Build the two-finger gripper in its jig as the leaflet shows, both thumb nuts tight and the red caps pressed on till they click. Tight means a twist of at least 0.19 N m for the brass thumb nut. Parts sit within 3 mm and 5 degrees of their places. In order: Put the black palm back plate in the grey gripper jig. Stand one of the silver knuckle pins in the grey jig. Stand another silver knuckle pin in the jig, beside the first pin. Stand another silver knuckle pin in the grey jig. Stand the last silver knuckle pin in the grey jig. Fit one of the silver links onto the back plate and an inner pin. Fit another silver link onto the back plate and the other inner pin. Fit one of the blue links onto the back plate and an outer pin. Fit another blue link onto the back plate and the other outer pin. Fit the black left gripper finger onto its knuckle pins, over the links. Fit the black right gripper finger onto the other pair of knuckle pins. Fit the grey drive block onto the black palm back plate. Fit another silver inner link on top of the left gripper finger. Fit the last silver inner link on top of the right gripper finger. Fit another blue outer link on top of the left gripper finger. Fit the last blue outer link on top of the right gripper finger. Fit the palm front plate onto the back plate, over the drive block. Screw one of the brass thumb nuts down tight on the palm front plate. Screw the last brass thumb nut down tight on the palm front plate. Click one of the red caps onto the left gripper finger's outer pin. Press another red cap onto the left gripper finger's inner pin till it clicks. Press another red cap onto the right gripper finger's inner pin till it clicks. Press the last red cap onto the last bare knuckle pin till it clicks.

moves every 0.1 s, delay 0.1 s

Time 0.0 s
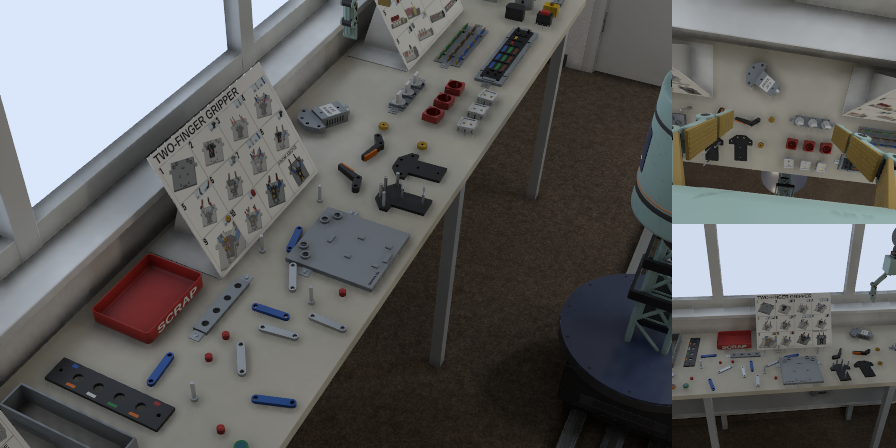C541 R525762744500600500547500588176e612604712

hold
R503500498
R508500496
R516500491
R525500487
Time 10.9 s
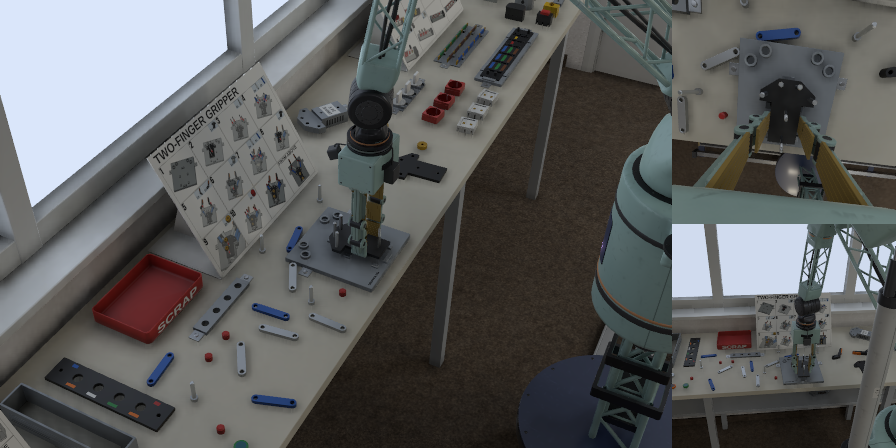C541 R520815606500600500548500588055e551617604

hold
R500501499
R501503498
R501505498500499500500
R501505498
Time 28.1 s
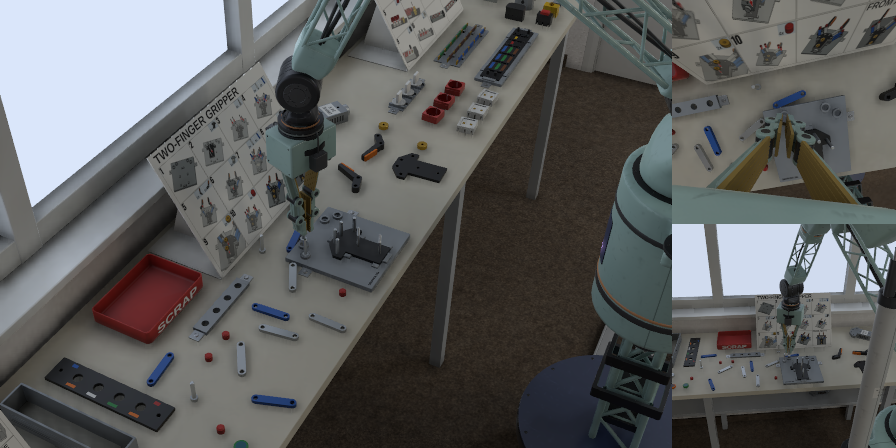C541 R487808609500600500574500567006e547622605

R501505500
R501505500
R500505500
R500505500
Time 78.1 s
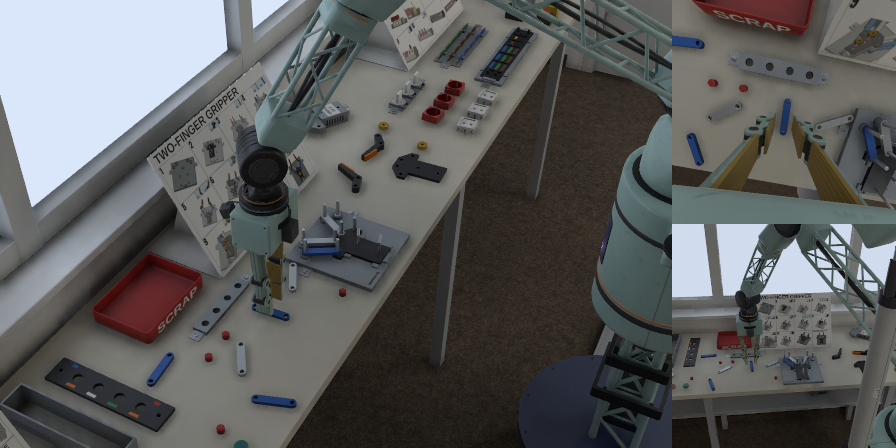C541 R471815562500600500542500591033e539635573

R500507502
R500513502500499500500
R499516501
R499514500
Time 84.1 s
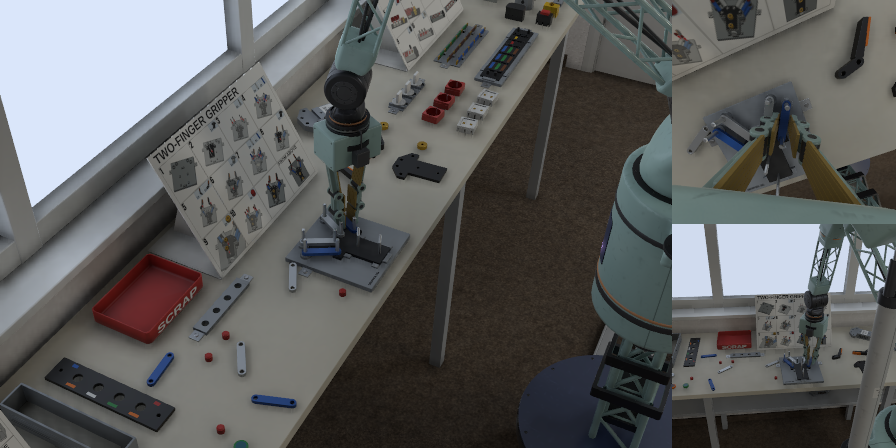C541 R510818627500600500585500553020e549622619

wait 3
R500496500
R500491500
R500478500
R500468501
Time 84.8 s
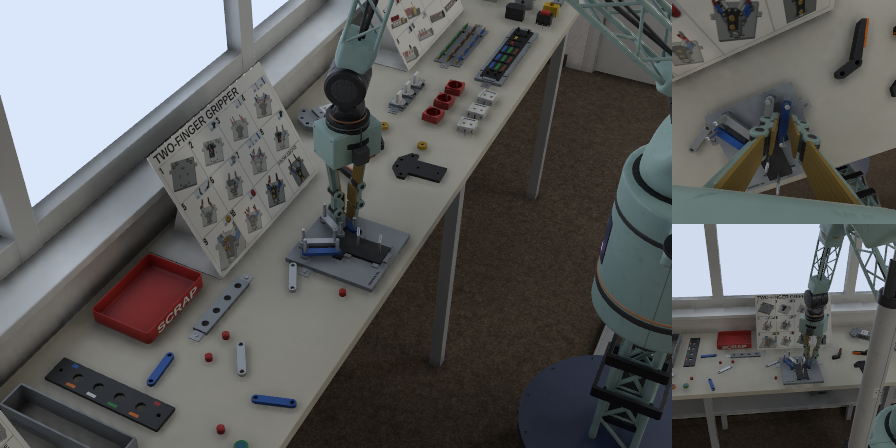C541 R510816627500600500585500553020e550621619

R501466506500504500500
R503475514500508499500
R505491529500516499500
R507505542500524499516
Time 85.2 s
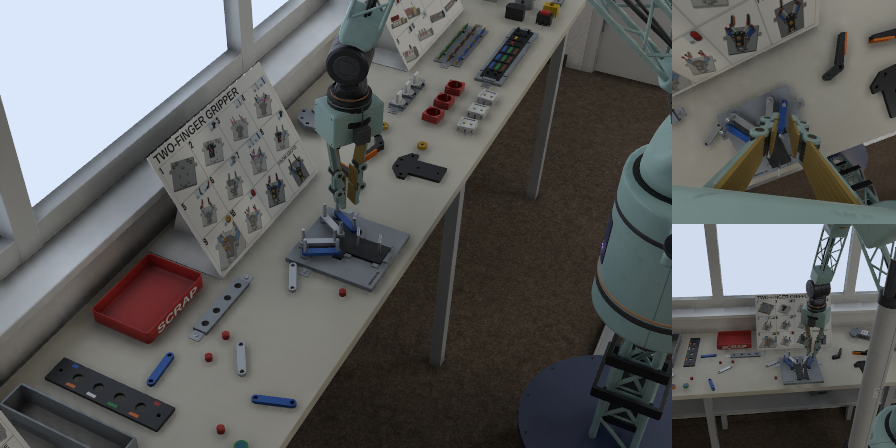C541 R510804629499600500588500548020e558611619

R508515553499531500500
R509519558500534500500
R510517554501531500500
R509516546501526500500
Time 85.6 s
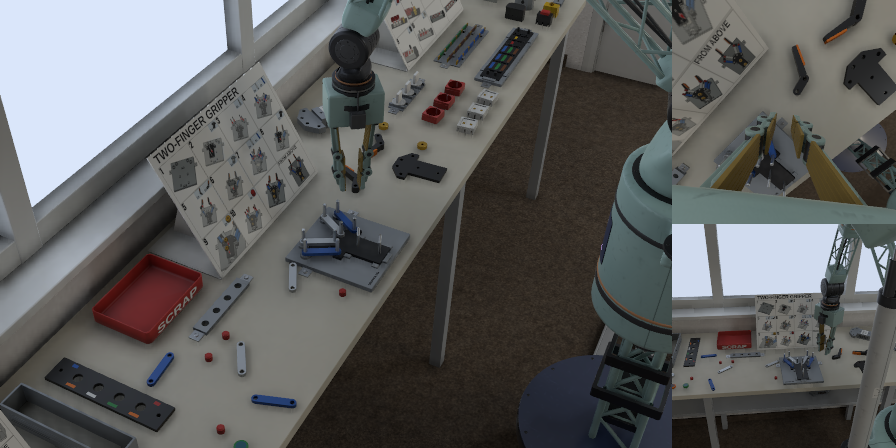C541 R514808649500600499600500510036e559615634

R505512532501519500500
R503508520502512500500
R501504508
R501501502502501500500
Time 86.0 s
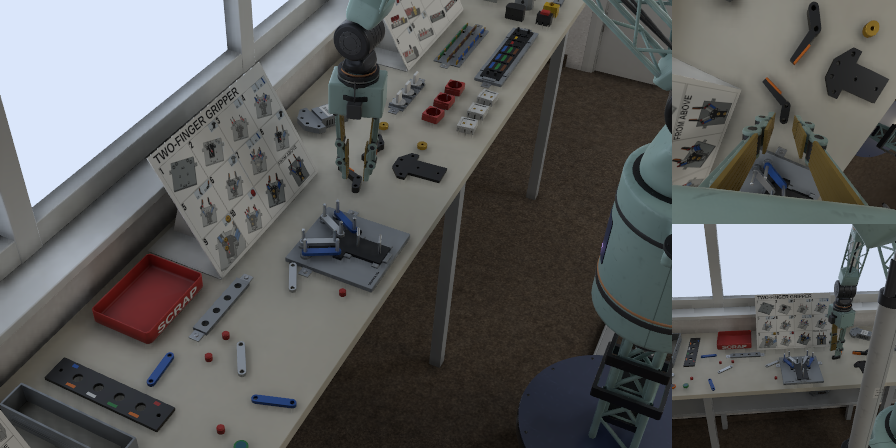C541 R516813663500600498598500480036e559620646

hold
hold
hold
hold
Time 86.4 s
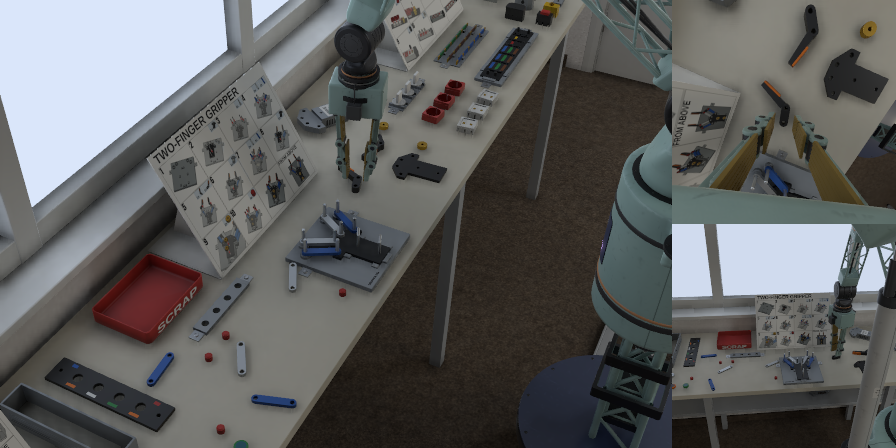C541 R517813664500600500598500479036e559620645

hold
R500504500
R500508500
R500516500
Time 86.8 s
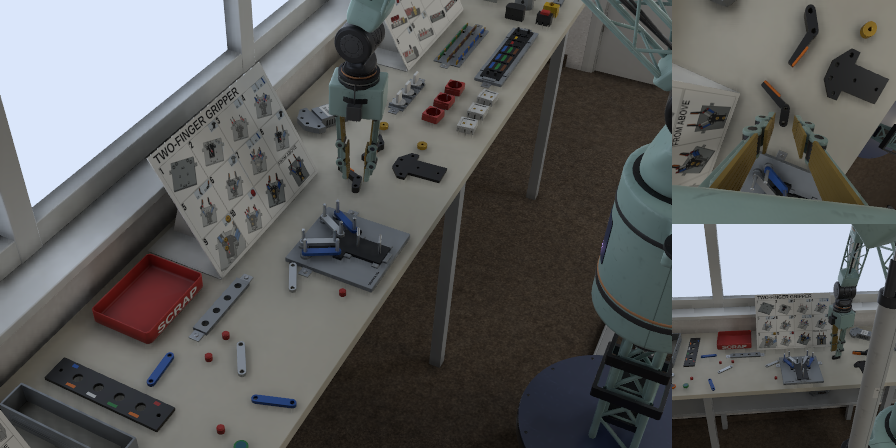C541 R517814664500600500598500480036e558620645

R500520500
R500519500
R500512500
hold
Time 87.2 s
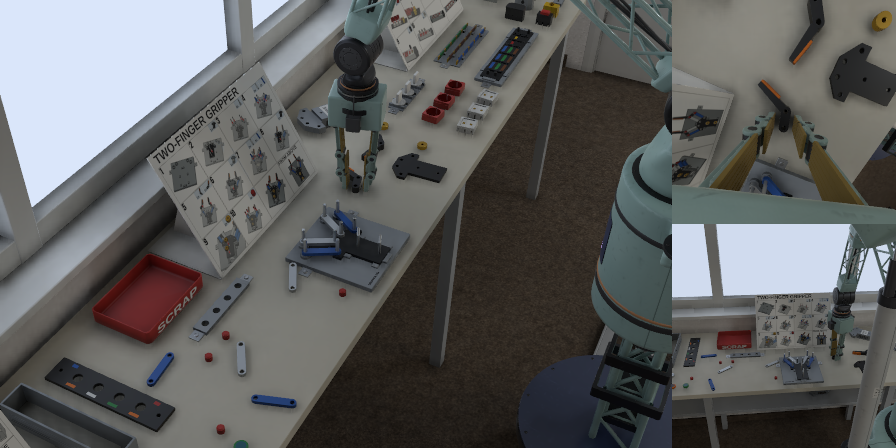C541 R516822664500600500598500480036e555626647

hold
hold
R500500500500500500464
hold
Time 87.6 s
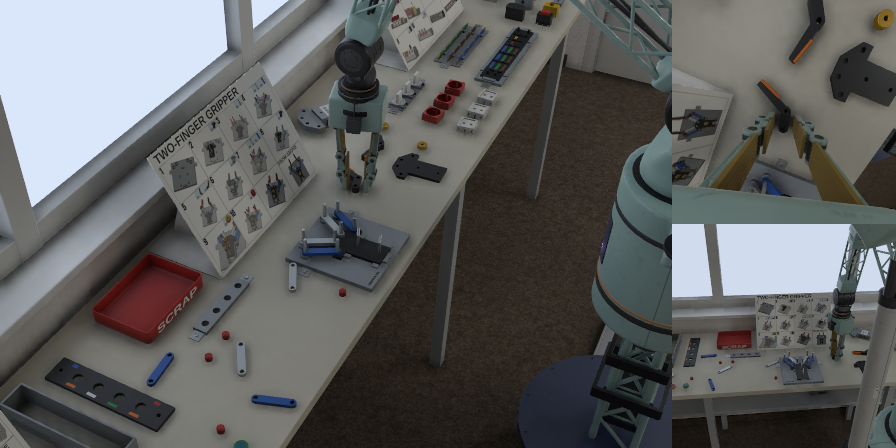C541 R517822664500600500598500480036e554627647

hold
hold
hold
hold
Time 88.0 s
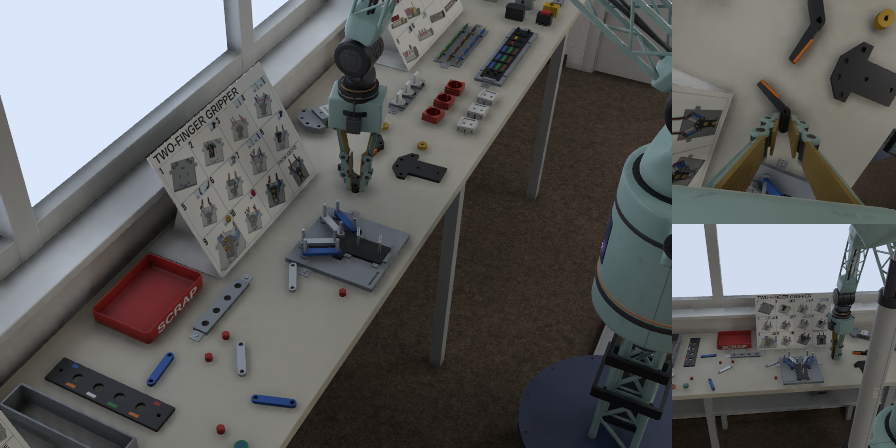C541 R517822664500600500598500480018e554627647

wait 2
R500495500
R500488499
R498475495
R495466488500498500500
R488465474500495499500
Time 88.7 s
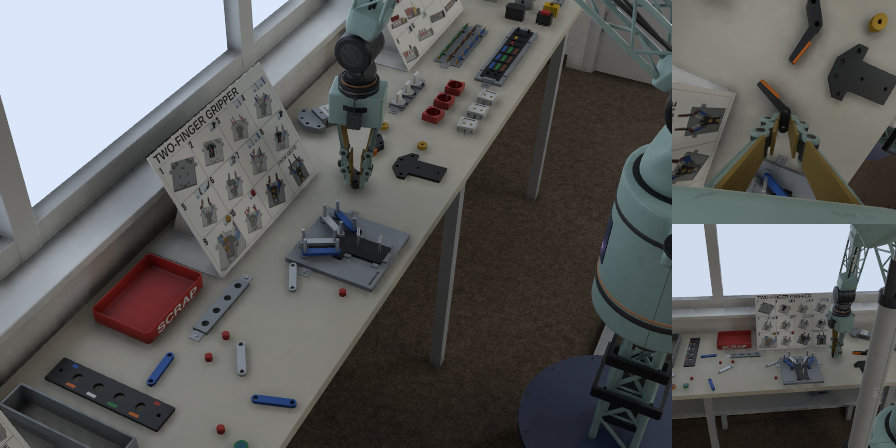C541 R516817663500600500598500480018e556623646

R481472461500493499500
R474485448500492499500
R471492440500490500500
R470498436499489500500
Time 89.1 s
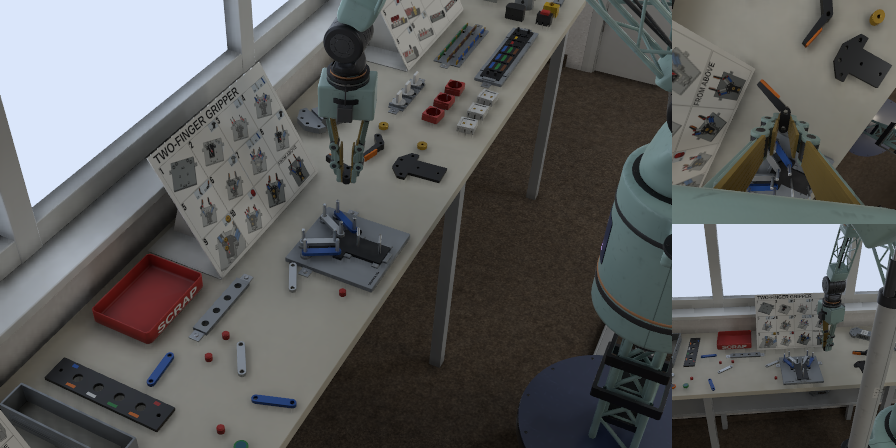C541 R509806649500600501599500488018e558615632

R471498436498490500500
R471498437498490501500
R471498440498490501500
R475499448498491501500
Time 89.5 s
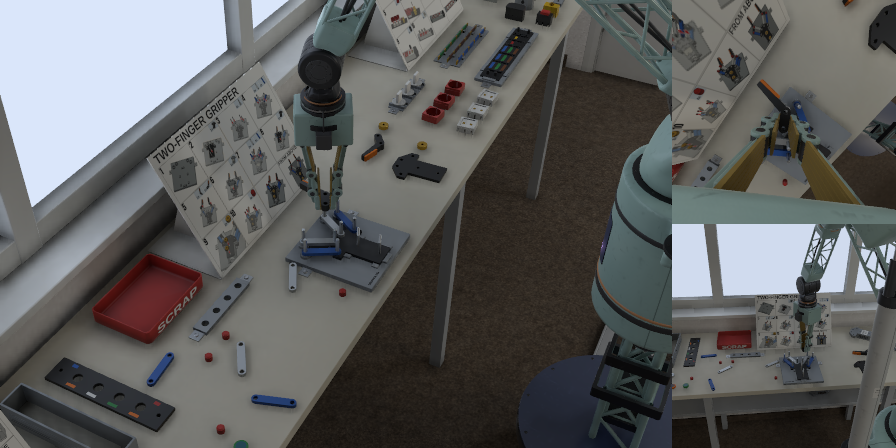C541 R497805623501600501600499503018e552617613

R480500458498493501500
R487501473498496502500
R493501485498498502500
R497501494498499501500
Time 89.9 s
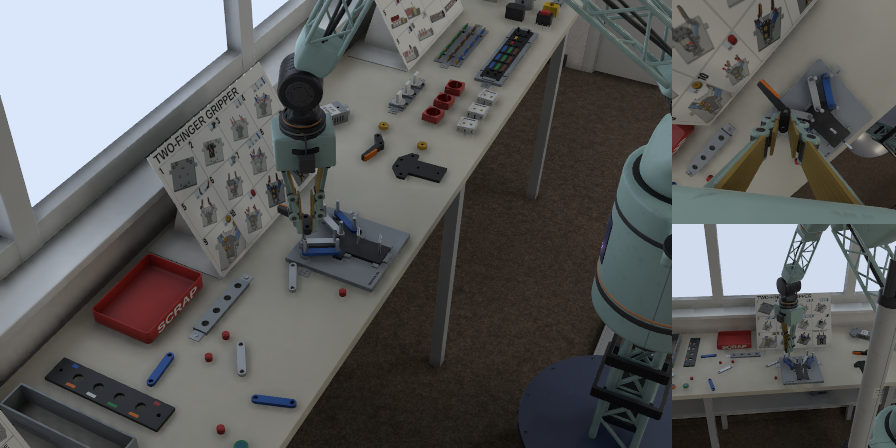C541 R488804605501600502599499513018e549619601

hold
hold
hold
hold
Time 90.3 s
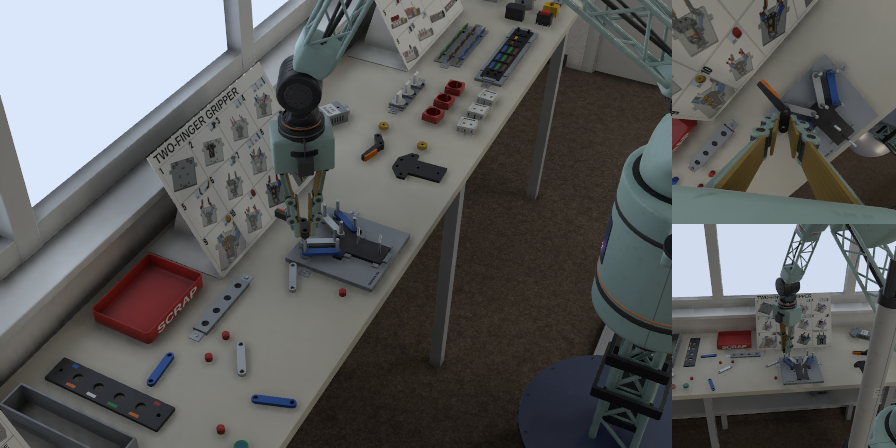C541 R487805604500600500599500514018e549619601

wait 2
R500502500
R500504500
R500505500
R500506499
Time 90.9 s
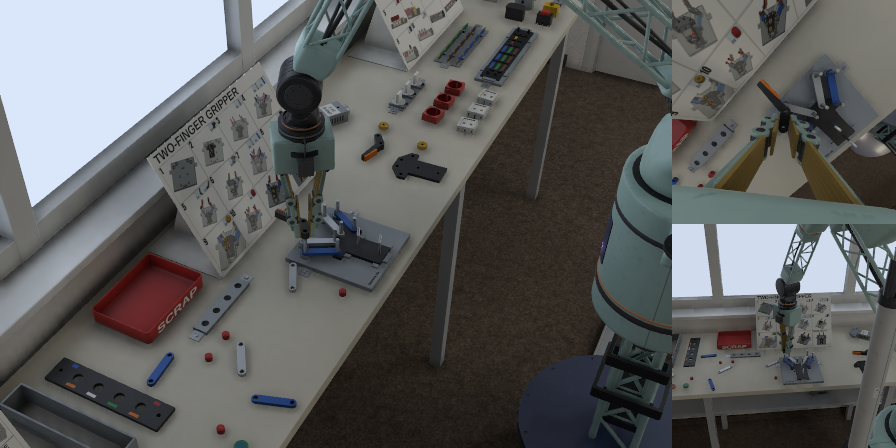C541 R487806604500600500599500514018e548620601

R500507499
R500510500
R500513500
R500516500500500501500
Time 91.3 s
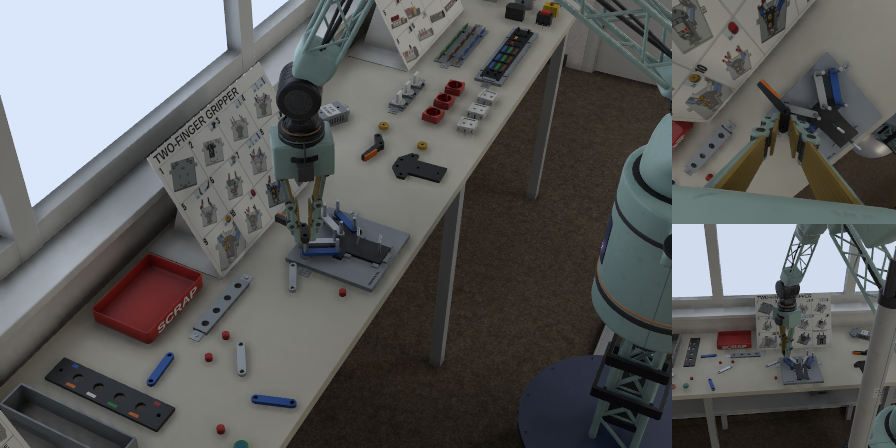C541 R487809604500600500599500514018e547622601

R500516500
R500511500
R500506500
hold
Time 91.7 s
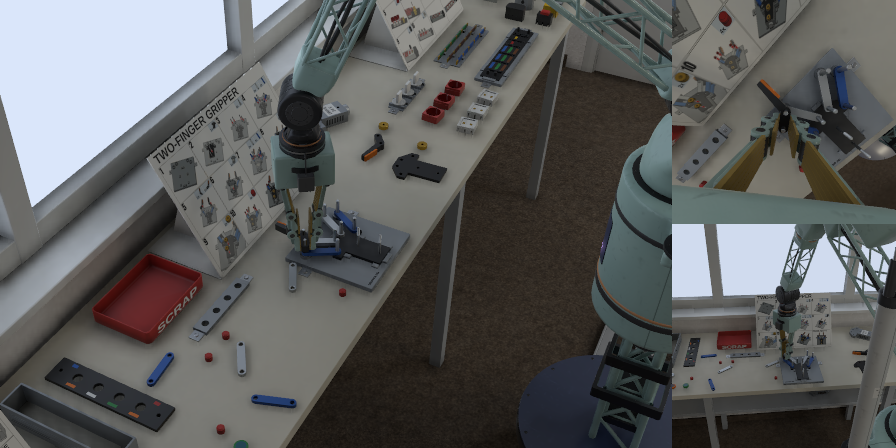C541 R487815604500600500599500514018e543626601

hold
hold
R500501500500500500510
R500501500500500500508
hold
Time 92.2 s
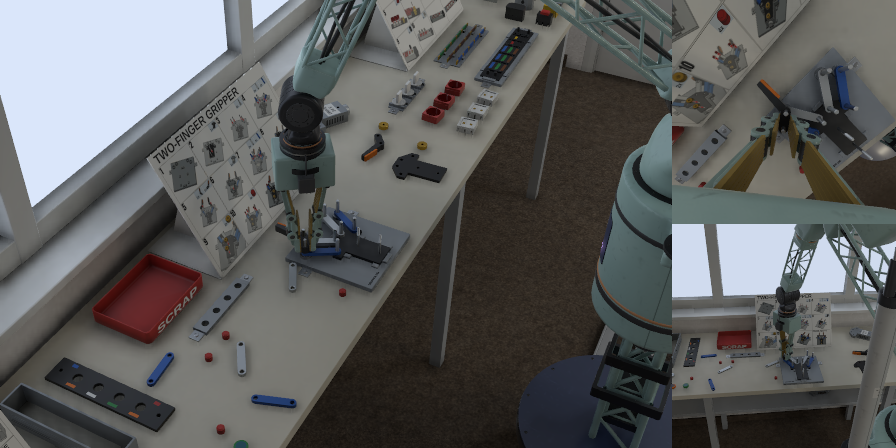C541 R487815604500600500599500514018e543626601

R500500500
hold
hold
R500498500
R500492500
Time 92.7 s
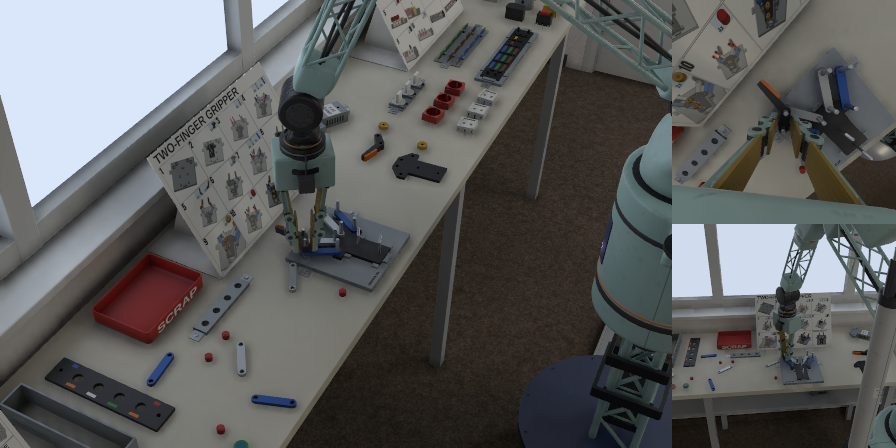C541 R487815604500600500599500514026e543627601

R500483500
R500472500
R501469501
R502476504
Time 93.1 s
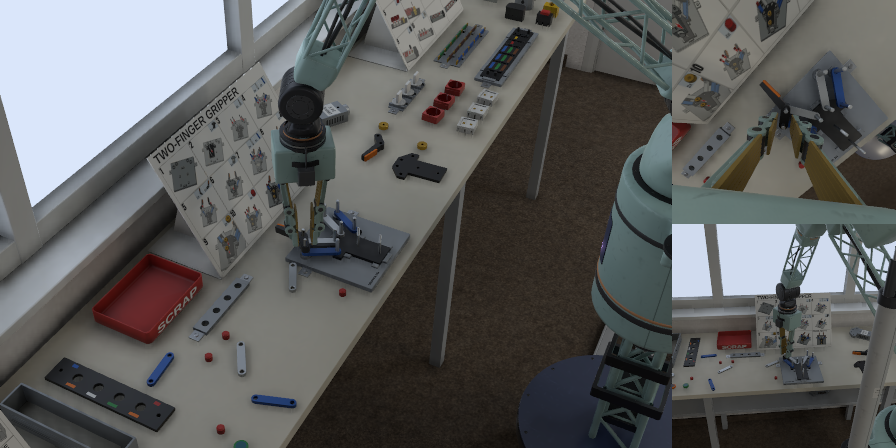C541 R487809604499600500599501514026e547622601

R505488513500500499510
R511498527
R517503542
R522506555
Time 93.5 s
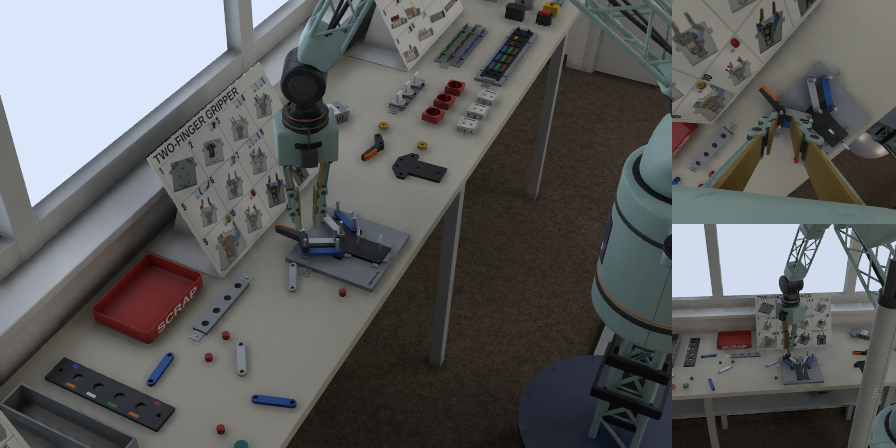C541 R490802609500600500599500514028e551617604

R525507563
R527507566500499500500
R528507566
R527507566
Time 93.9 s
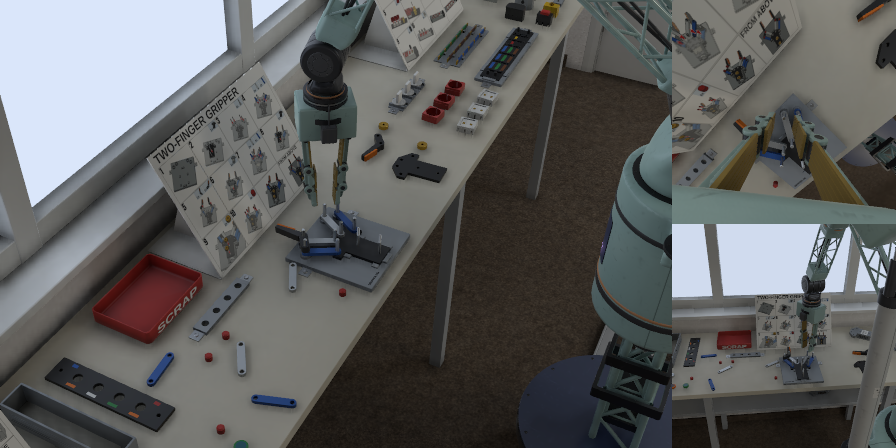C541 R500805633499600499599501515036e554616622

R527507567502500499500
R527508567
R528507567
R527507567502499499500
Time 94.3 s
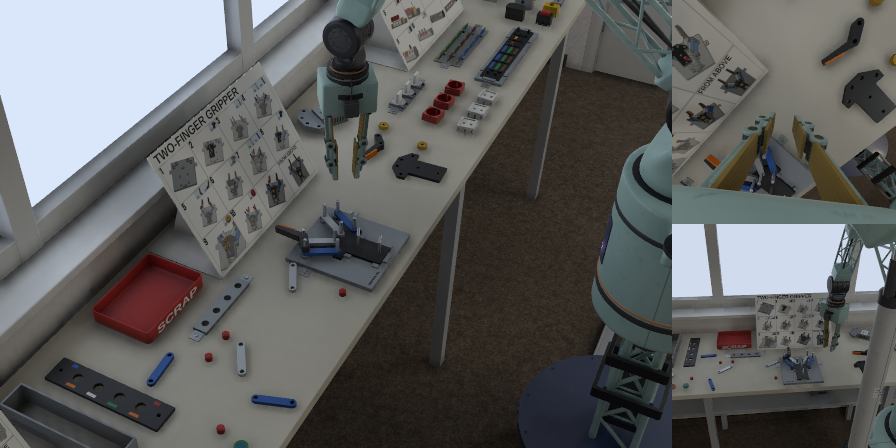C541 R511808660499600498599501515036e560617642

R527507566
R527508566
R526508564
R524507559
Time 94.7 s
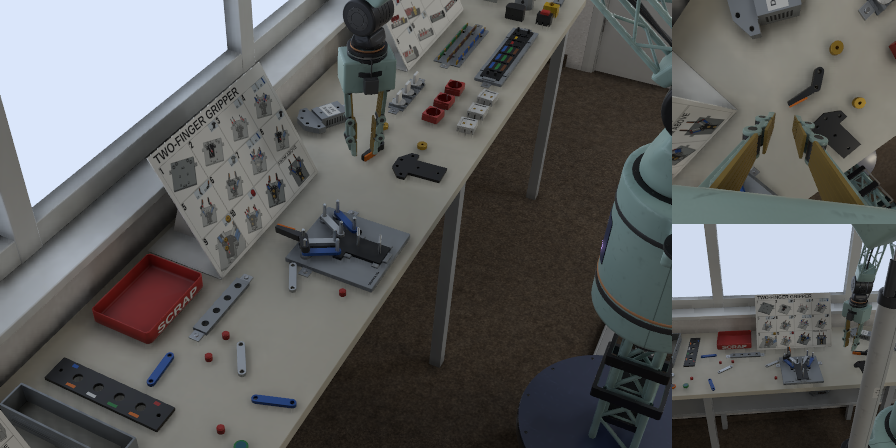C541 R523811687499600498599501516036e567620661

R520505548
R514504534
R507502520
R503502509
